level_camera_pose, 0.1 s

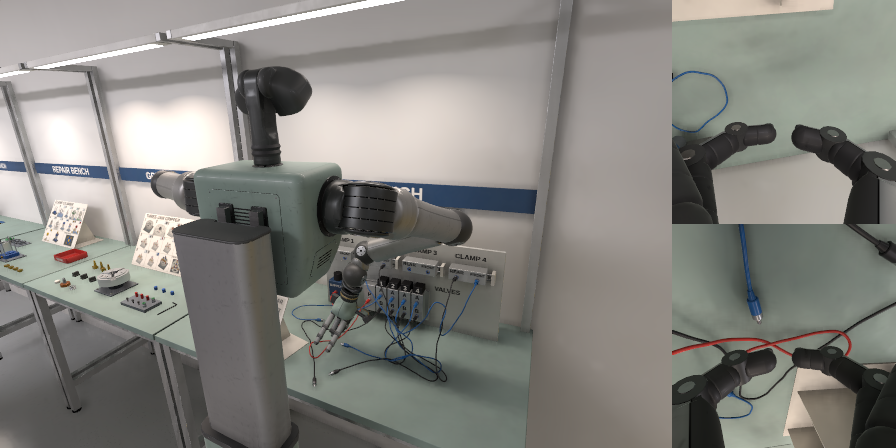R -27 728 1059, -26 96 7, -53 -8 -84, 12, tips 0 -15 129, 23 103 129, 0 14 130, -23 102 129. L -340 592 1383, 5 100 5, -67 0 75, 11, tips 0 15 129, 23 -103 129, 0 -14 130, -23 -103 129. Base. Camera 793, -2 31 95, 100 5 0
R493682515474596507447492416012t500500500i500500500m500500500r500500500 L415648596505600505433500575011t500500500i500500500m500500500r500500500 B500500500

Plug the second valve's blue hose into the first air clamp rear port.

R501685516474596507451494413012r500501500 L415648596505600505433500575012
